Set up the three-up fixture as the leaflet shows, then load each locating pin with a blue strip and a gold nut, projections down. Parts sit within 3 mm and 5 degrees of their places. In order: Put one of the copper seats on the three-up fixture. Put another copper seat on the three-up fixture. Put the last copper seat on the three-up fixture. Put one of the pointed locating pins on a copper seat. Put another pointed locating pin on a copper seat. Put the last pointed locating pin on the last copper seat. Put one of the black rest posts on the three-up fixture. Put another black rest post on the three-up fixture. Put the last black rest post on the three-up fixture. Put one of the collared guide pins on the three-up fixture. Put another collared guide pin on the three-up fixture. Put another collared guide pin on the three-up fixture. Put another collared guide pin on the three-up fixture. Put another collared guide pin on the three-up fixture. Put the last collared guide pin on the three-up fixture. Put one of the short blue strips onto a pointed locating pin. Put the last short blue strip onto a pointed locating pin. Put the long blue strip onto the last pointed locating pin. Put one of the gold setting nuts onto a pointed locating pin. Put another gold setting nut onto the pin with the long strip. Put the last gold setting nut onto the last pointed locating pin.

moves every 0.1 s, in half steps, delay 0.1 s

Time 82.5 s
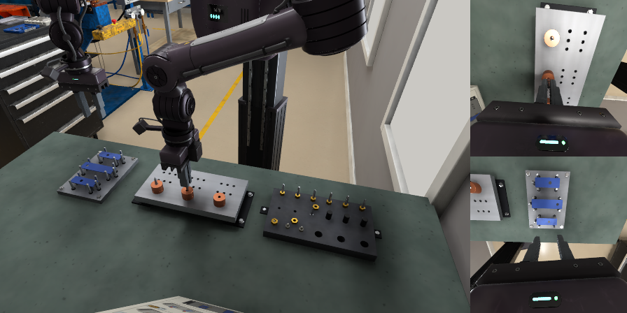C538 R401598424500600500401500515034e380504491 L468620380500600500526500596005e533521364

hold
L503500501
L504502500
L504504500
L504506500
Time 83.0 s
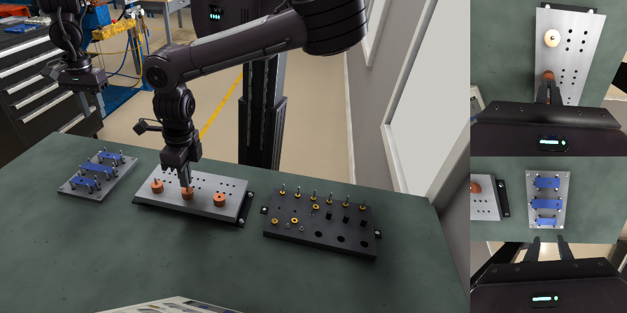C538 R401598424500600500401500515034e380504491 L468621380500600500526500596005e533521364

L504508500
L505510502
L505508502
L505506502
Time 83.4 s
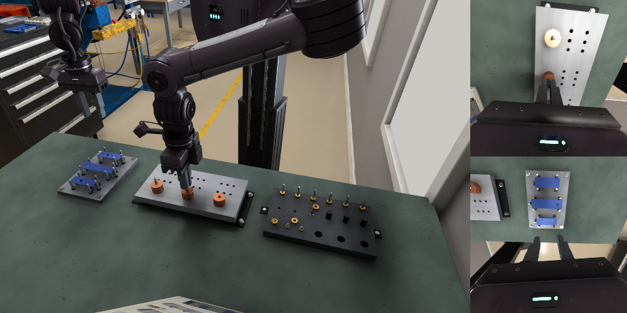C538 R401598424500600500401500515034e380504491 L468622380500600500526500596005e533522364

hold
hold
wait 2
L504502500
L504504500
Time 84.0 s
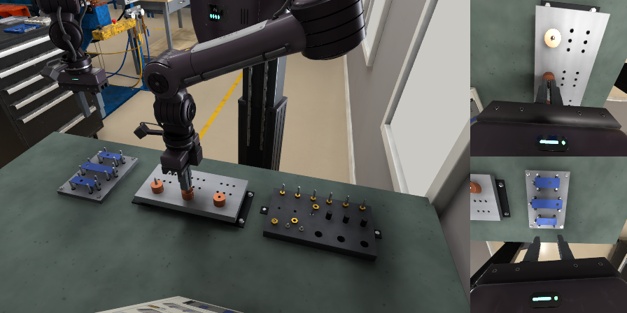C538 R401598424500600500401500515034e380504491 L468623380500600500526500596005e533523364

L504506500
L503508501
L504508500
L505510502
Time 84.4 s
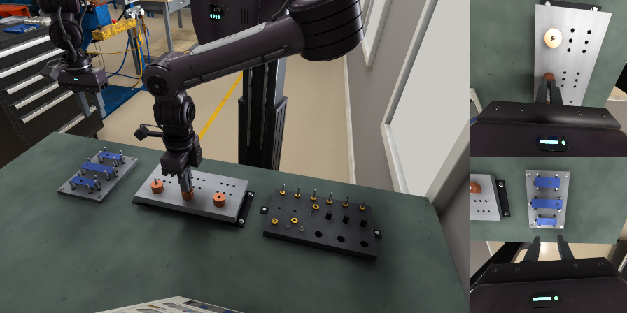C538 R401598425500600500401500515034e380504491 L468624380500600500526500596005e533523364

hold
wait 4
L505508502
L505504502
L505502502
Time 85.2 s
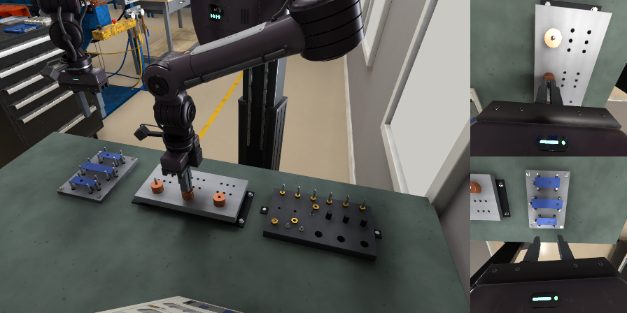C538 R401598425500600500401500515034e380504490 L468624380500600499526501596005e533523364

L505498502
hold
L505498502500500500514
L505498502500500500513
hold
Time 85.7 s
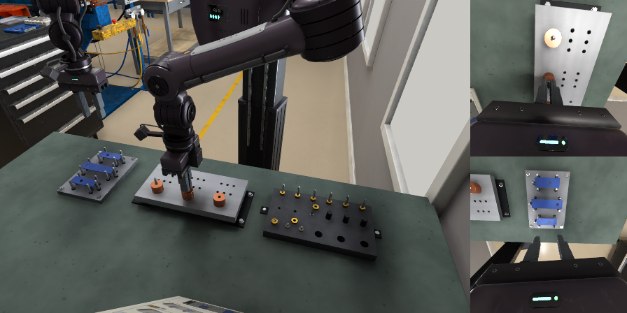C538 R401598424500600500401500515034e380504491 L468624380500600500526500596005e533523364

hold
hold
hold
hold
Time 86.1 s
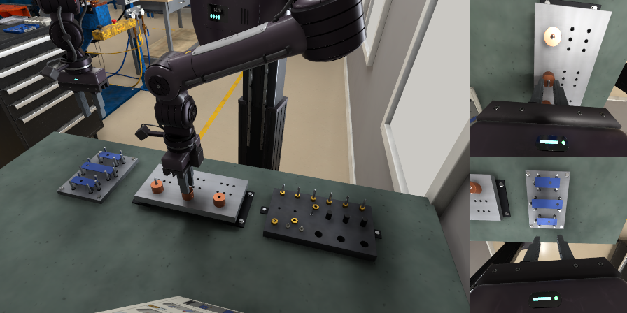C538 R401598424500600500401500515034e380504491 L468624380500600500526500596018e533523364

hold
hold
L503496501
L503490501
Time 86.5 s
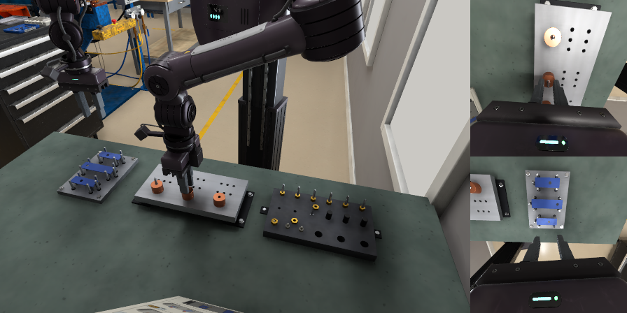C538 R401598424500600500401500515034e380504491 L468624380500600500526500596018e533523364

L503484501e500486500
L504482500
L504480500
L504478500
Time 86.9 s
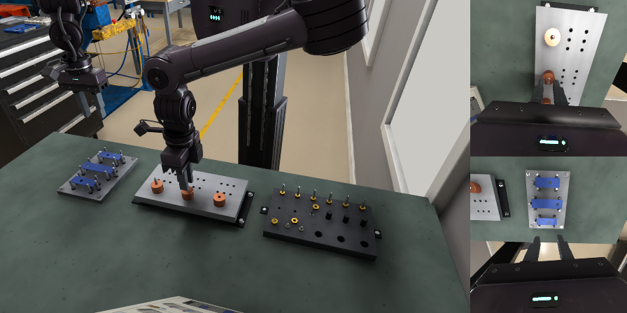C538 R401598425500600500401500515034e380504491 L468621380500600500526500596018e534521364

L509476500
L515478499
L524484499500496500500
L532490497500494500500
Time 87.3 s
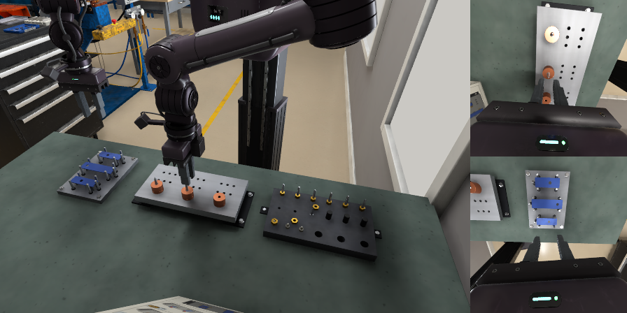C538 R401598424500600500401500515034e380504491 L471616379500600500526500597018e536518363

L540496495500492500500
L549500495500490500500
L558500495500488500500
L562498494500486500500e556496496
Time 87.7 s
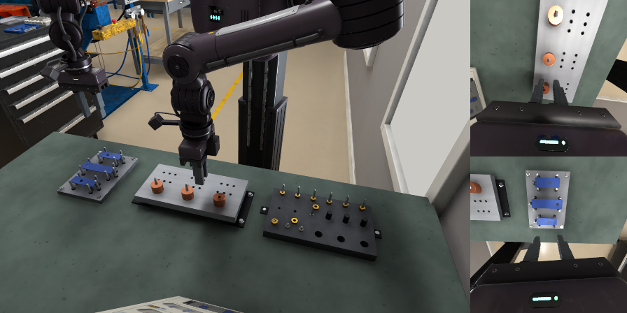C538 R401598424500600500401500515034e380504491 L480615378500600500519500598018e544518362

L567500491500480500500
L575502489500476500500
L583502487500474500500
L586500488500470500500
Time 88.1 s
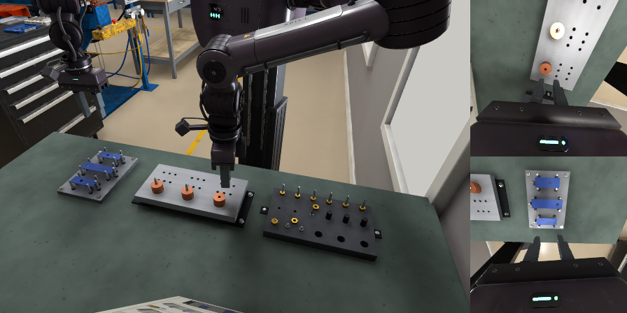C538 R401598424500600500401500515034e380503490 L495615376500600500503500600018e559518362

L589500489500468500500e585498522
L589498491500468500500
L588494492500466500500
L585494491500468500500
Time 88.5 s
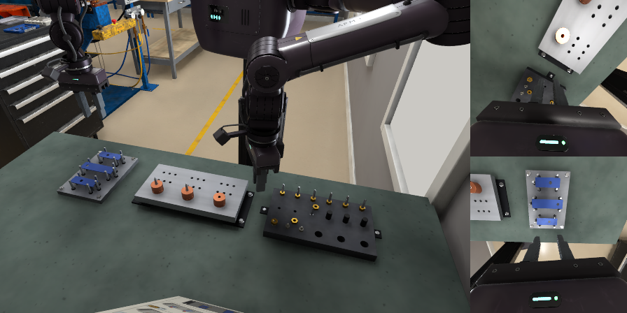C538 R401598424500600500401500515034e380504491 L515615373500600500478500598018e580518367

L580496491500472500500
L574498492500474500500
L567500495501476497500e552500541
L559502497501480497500
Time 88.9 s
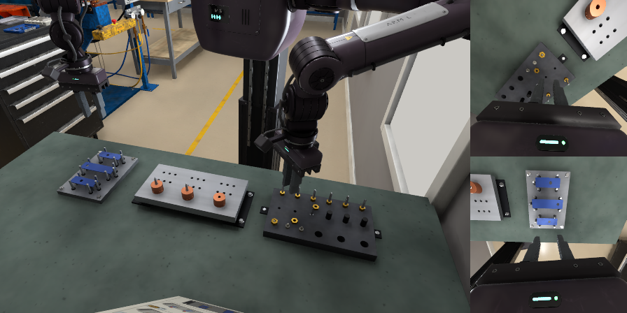C538 R401598424500600500401500515034e380504491 L532615370499600500457500590018e599519377

L550506497500486500500
L544510498500488500500
L535516498500490500500
L526526498500492500500
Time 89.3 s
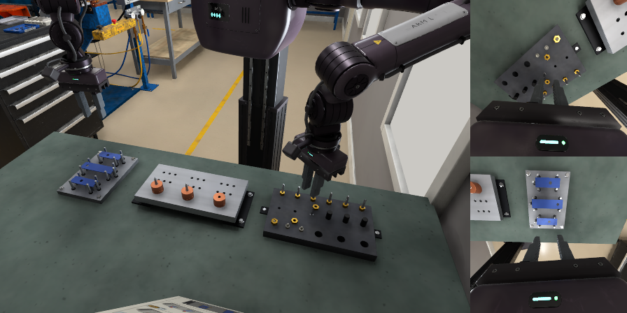C538 R401598424500600500401500515034e380503490 L543617369500600500447500585018e608520386

L517534498499492498500
L510538497499492498500
L504536498500494500500
L500530500498496501500
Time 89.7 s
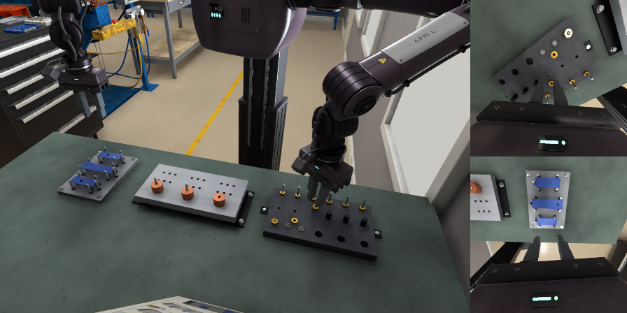C538 R401598424500600500401500515034e380503490 L546625369501600500442500582018e609521387

L501524502498498501500
L501522502
L501520502
L502520504
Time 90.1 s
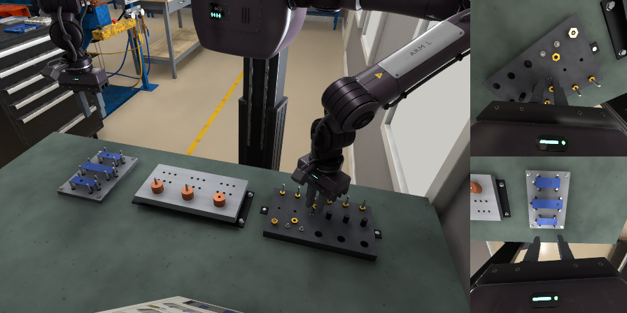C538 R401598424500600500401500515034e380503490 L546631368500600500441500581018e608523385

L501514502
L499510503
hold
hold
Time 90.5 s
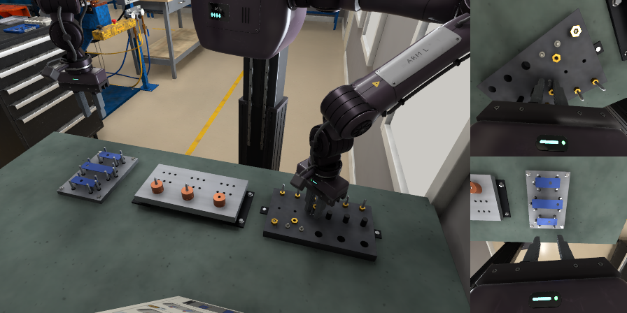C538 R401598424500600500401500515034e380503490 L546634369500600500441500581018e606524384

hold
hold
hold
L498498501
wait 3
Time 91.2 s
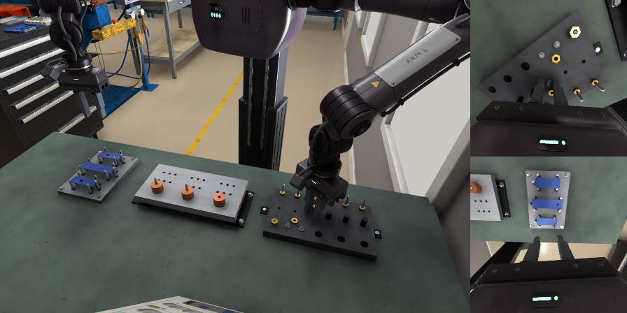C538 R401598424500600500401500515034e380503490 L546634368500600500441500581018e606524384

L499500503
L500502504
L499504503
hold
L499500503
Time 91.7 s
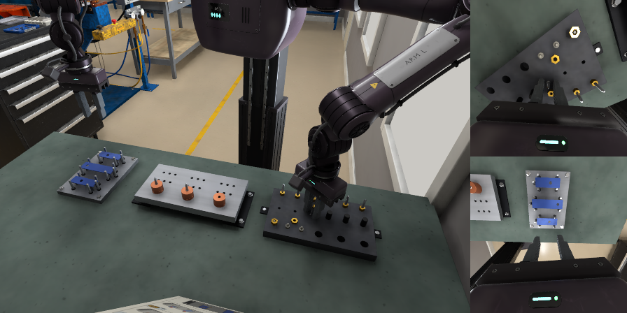C538 R401598424500600500401500515034e380503490 L545634369500600500441500581018e606524384

L499500503500500500482
hold
hold
hold
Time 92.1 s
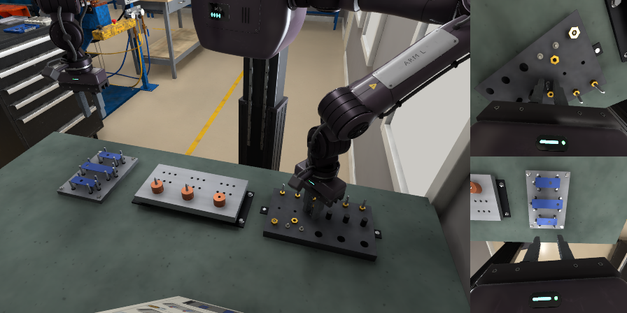C538 R401598424500600500401500515034e380503490 L545635369500600500441500581014e605524383

hold
hold
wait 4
L502494504
L502490504
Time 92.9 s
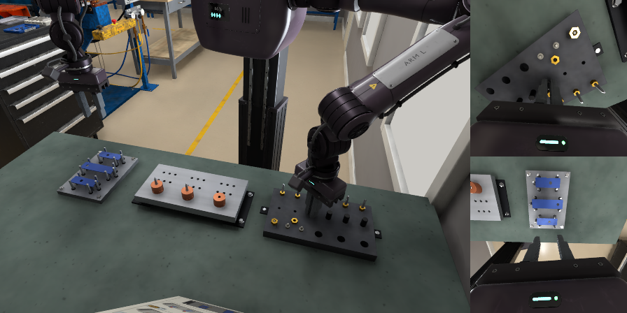C538 R401598424500600500401500515034e380503490 L545635368500600500441500581005e605524383

L502486504
L502484504
L502480504
L499478503
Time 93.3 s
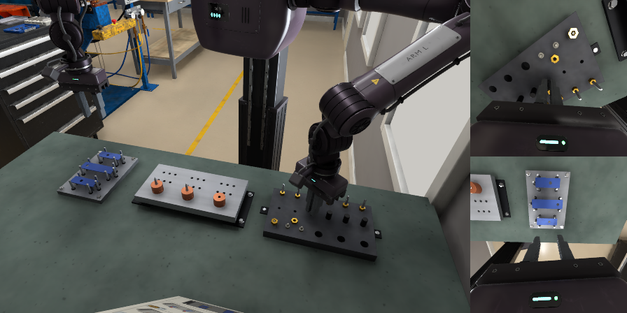C538 R401598424500600500401500515034e380503490 L545632368500600500441500581005e607523385

L498474501
L498468501500504500500
L496462502500508500500
L493460504500510500500
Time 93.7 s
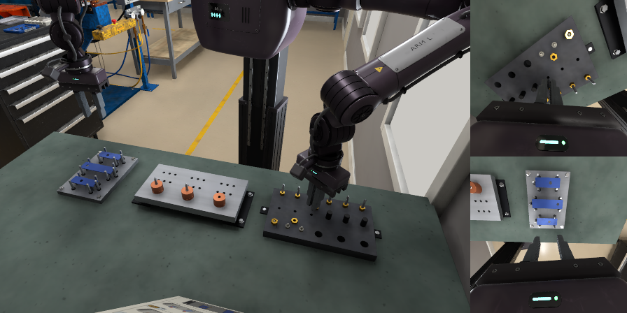C538 R401598424500600500401500515034e380503490 L545626369500600500442500582005e608522386

L485462505500512500500
L477466507500514500500
L464474505500516500500e472488467
L458484505500520500500
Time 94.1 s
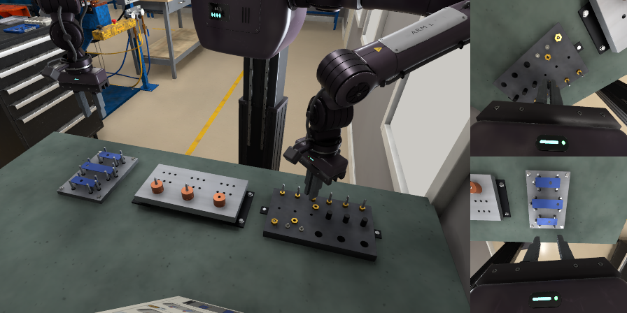C538 R401598424500600500401500515034e380503490 L542618369500600500450500587005e608521386

L449488505500524500500
L443492506500526500500
L438496506500530500500
L439500508500532500500e433490455
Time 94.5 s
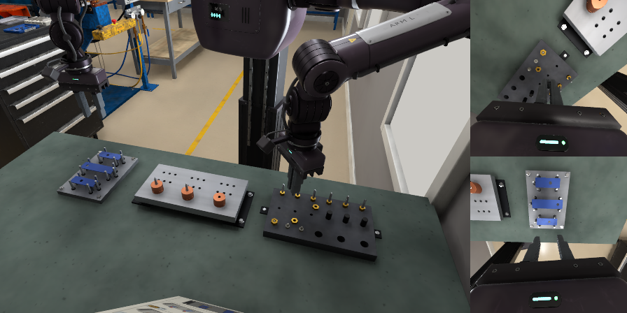C538 R401598424500600500401500515034e380503490 L530615370500600500466500594005e598519377

L437500509500532500500
L435500508498534501500
L433500509501534502500
L432500507501532502500
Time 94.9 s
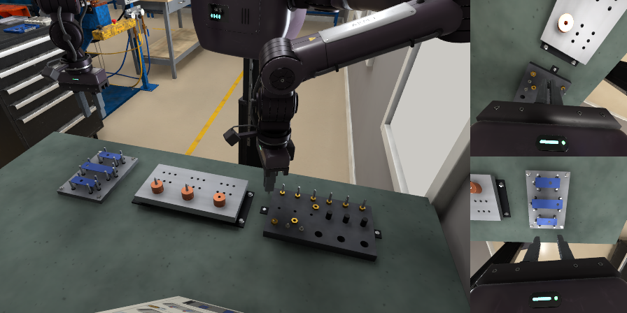C538 R401598424500600500401500515034e380503490 L516616372500600500491500600005e583518368

L434500506498530501500
L437500507498526501500e426494481
L444500508500520500500
L450500507500518500500
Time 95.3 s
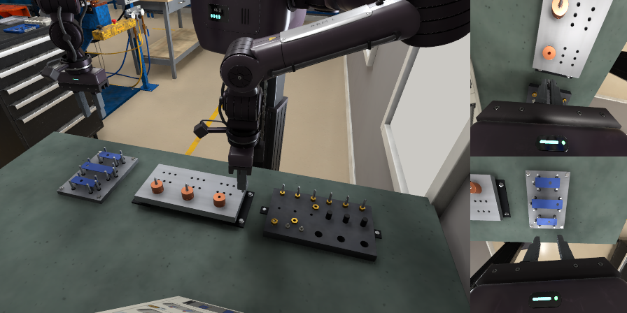C538 R401598424500600500401500515034e380504491 L501616373500600500514500599005e567517363

L458502505501514502500
L468506503499510503500
L479510502
L486512503500502500500
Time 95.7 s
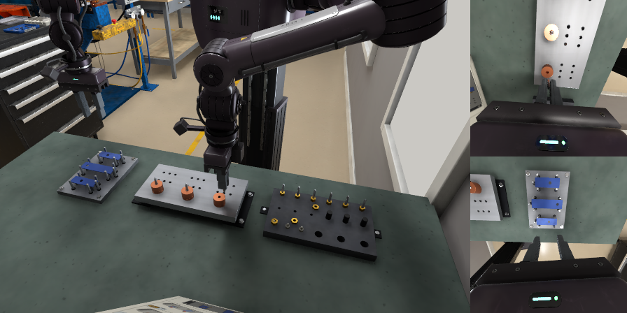C538 R401598424500600500401500515034e380504491 L491617374500600500525500597005e557518361

L494512501
L499508503
hold
L503500501
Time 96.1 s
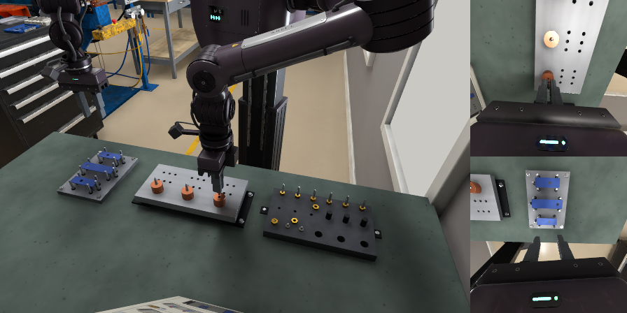C538 R401598424500600500401500515034e380504491 L488619375500600500526500597005e554519361

hold
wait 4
L504500500
hold
hold
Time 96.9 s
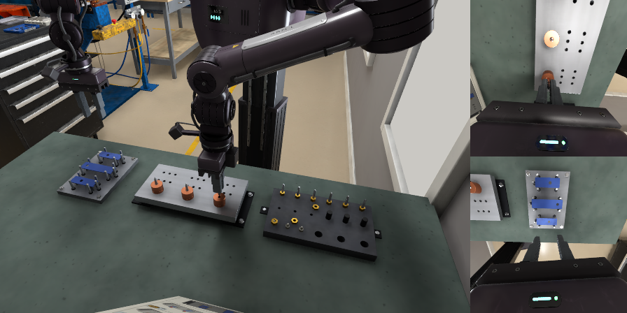C538 R401598424500600500401500515034e380504491 L488620374500600500526500597005e554519361

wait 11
L500500500
hold
L500502500
L503504501
L503506501
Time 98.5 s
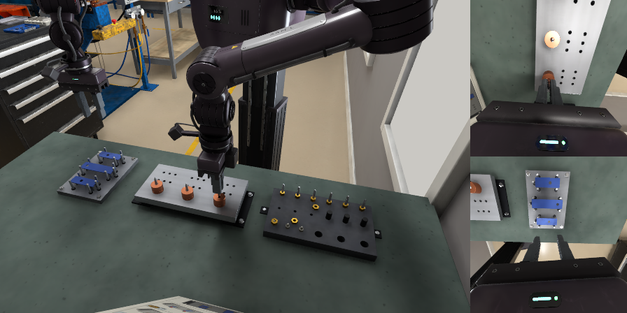C538 R401598424500600500401500515034e380504491 L488620374500600500526500597005e554520361

L503508501
L503508501
L503506501
L504506503
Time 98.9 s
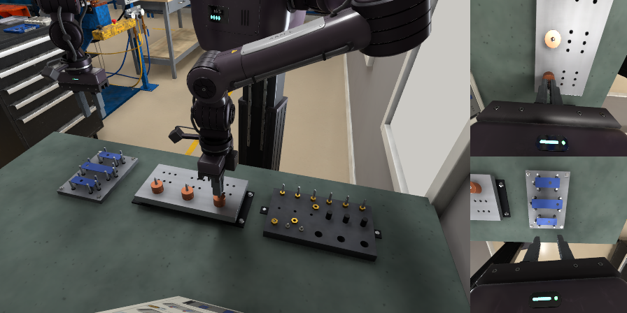C538 R401598424500600500401500515034e380504491 L488622374500600500526500597005e554521361

L504506503
L503504501
hold
hold
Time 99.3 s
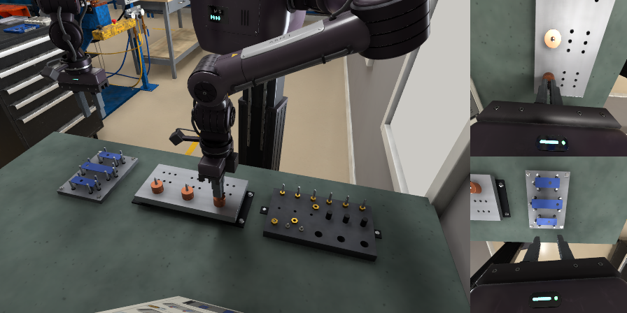C538 R401598424500600500401500515034e380504491 L488623374500600500526500597005e554521361

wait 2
L501500502
L501502502
L503504501
L503506501
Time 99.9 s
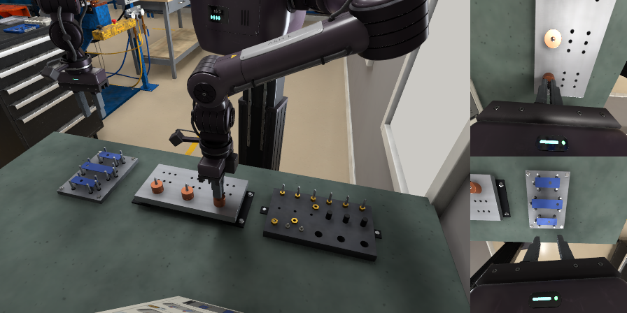C538 R401598424500600500401500515034e380504491 L488624374500600500526500597005e553522361

L503506501
L502504504
L503506501
hold
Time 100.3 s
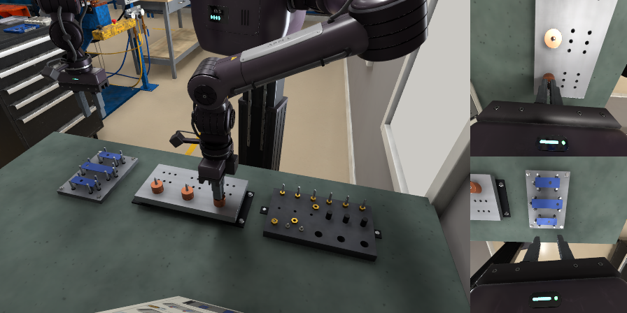C538 R401598425500600500401500515034e380504491 L488625374500600500526501597005e553522361

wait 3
L503504501
L503502501
L501500502
L501498502
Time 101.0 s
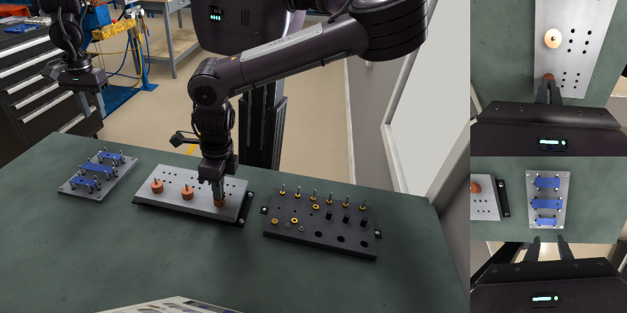C538 R401598424500600500401500515034e380504491 L488625374500600500526500597005e553522361

hold
L502498504500500500519
hold
hold
hold
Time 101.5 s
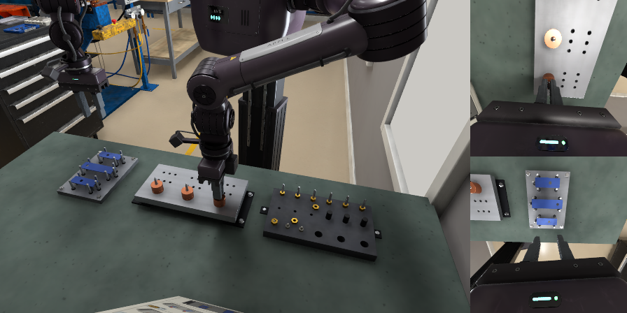C538 R401598424500600500401500515034e380504491 L488625374500600500526500597005e553522361

hold
hold
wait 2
L504496498
L503490501
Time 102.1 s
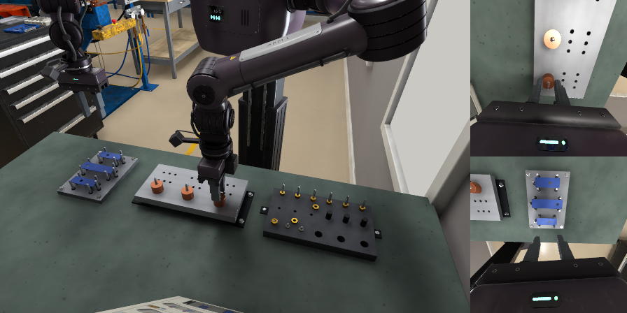C538 R401598424500600500401500515034e380504491 L488624374500600500526500597024e553522361

L503482501
L503478501
L503478501
L505478502e500482500
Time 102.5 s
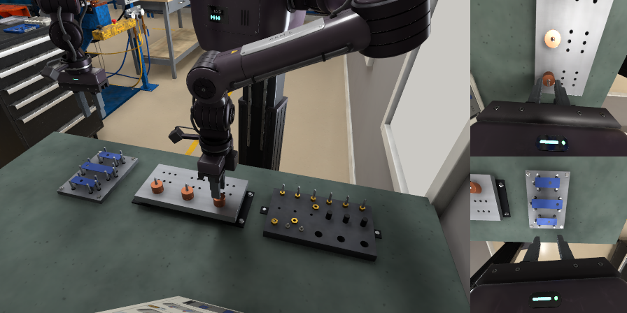C538 R401598424500600500401500515034e380504491 L488621374500600500526500597024e554521361

Re500496491 L510476502
L515478499
L524486499500496500500
L530490496500492500500
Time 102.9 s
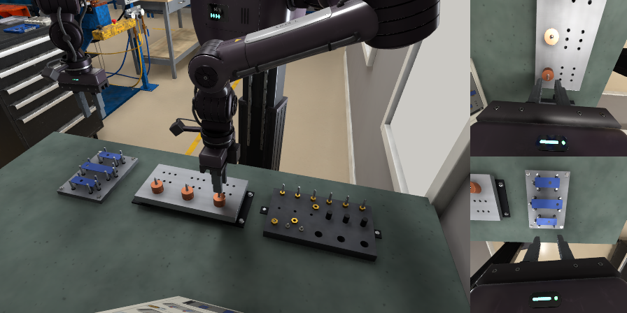C538 R401598425500600500401500515034e380504491 L490617374500600500526500597024e556518361

L541496497500488500500
L550498497500486500500
L560500495500482500500
L565500492500476500500e561494514
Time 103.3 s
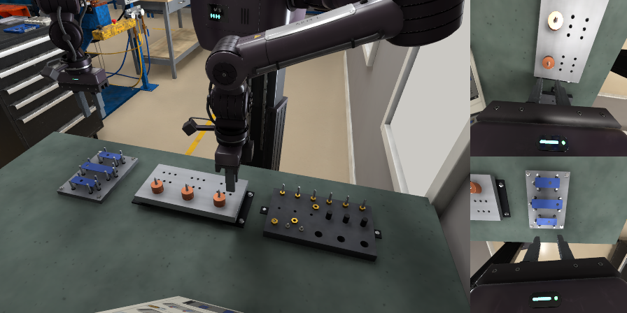C538 R401598424500600500401500515034e380504491 L498615373500600500518500598024e565517362

L570500492500472500500
L571498494500468500500
L572498495500466500500
L571498494500466500500
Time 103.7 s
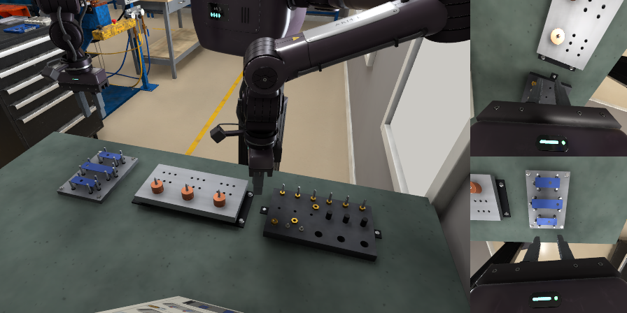C538 R401598424500600500401500515034e380503490 L513615371500600500496500600024e581517367

L571500494500466500500
L570500496500466500500
L572500495499466498500
L571500494499466498500
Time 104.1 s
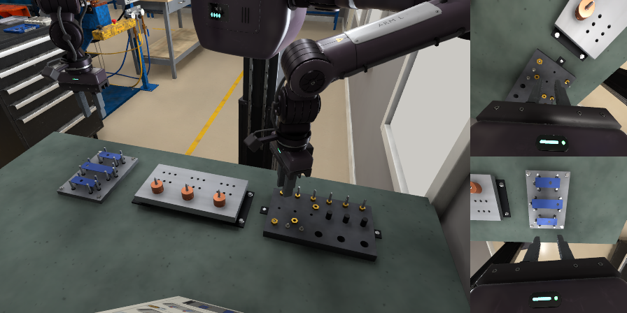C538 R401598424500600500401500515034e380503490 L529615369499600500470500595024e597518376

L568500493500468500500
L566500494500470500500
L560502495500476500500
L552506496500480500500
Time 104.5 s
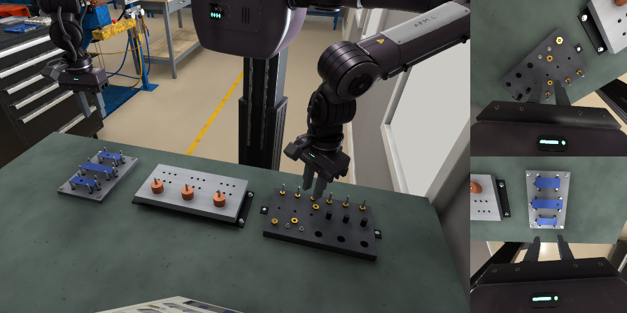C538 R401598424500600500401500515034e380503490 L544615367500600500447500585024e610520388

L541512497500482500500
L532520497499486498500
L521532498499488498500
L513538498500488500500
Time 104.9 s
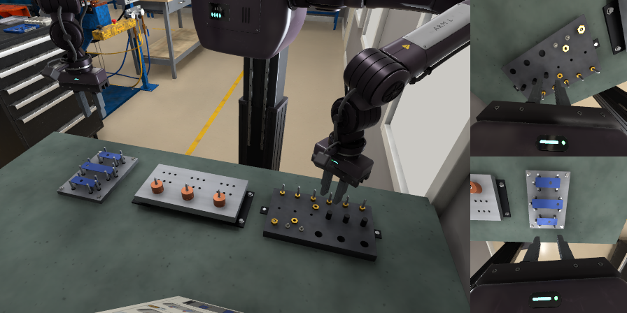C538 R401598424500600500401500515034e380503490 L554618366500600500436500577024e615521395

L505538502500490500500
L502534504500492500500
L500530504
L499526503
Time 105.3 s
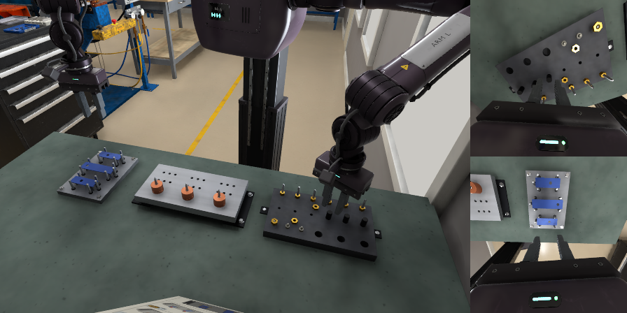C538 R401598424500600500401500515034e380503490 L555627366500600500430500571024e614522393

L499522503
L502520504
L502514504
L499508503
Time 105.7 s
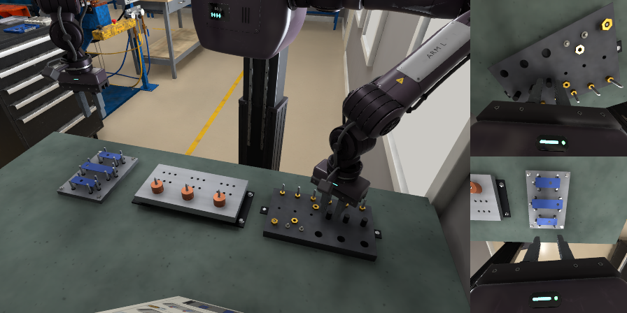C538 R401598424500600500401500515034e380503490 L555633366500600500430500571024e612523391

L499504503
hold
L501498502
hold
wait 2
